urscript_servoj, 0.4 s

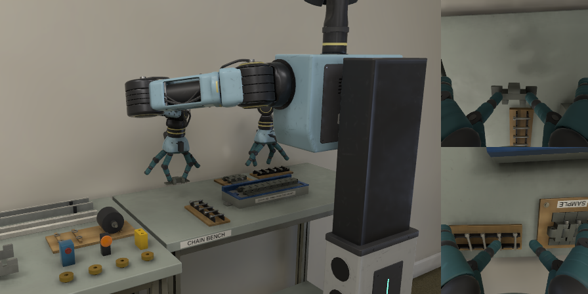R joints 71 33 -83 80 75 -83 -41, 530 -158 67, 0 0 -100, 3 100 0, 112, tips 19 -92 115, 19 92 115, -19 32 132, -19 -30 131. L joints 80 51 -94 96 -102 75 -45, 511 234 85, 9 0 -100, -5 -100 0, 112, tips 19 92 115, 19 -91 115, -19 -27 134, -19 26 134. Torso joints 770. Base. Camera -739 828 483, 83 -51 -22, -52 -85 1
servoj([1.2388, 0.5764, -1.4560, 1.4008, 1.3116, -1.4544, -0.7167]) # right
rq_move(0) # right
set_thumb([0.019, -0.092, 0.115]) # right
set_index([0.019, 0.092, 0.115]) # right
set_middle([-0.019, 0.032, 0.132]) # right
set_ring([-0.019, -0.030, 0.131]) # right
servoj([1.3898, 0.8837, -1.6463, 1.6801, -1.7845, 1.3047, -0.7843]) # left
rq_move(0) # left
set_thumb([0.019, 0.092, 0.115]) # left
set_index([0.019, -0.091, 0.115]) # left
set_middle([-0.019, -0.027, 0.134]) # left
set_ring([-0.019, 0.026, 0.134]) # left
set_torso([0.770])
set_base([0.000, 0.000, 0.0000])

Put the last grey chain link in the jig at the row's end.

servoj([1.4112, 0.8986, -1.6439, 1.8253, -1.7756, 1.3276, -1.0022]) # left
set_middle([-0.019, -0.013, 0.131]) # left
set_ring([-0.019, 0.011, 0.130]) # left
set_base([0.000, 0.000, 0.0002])
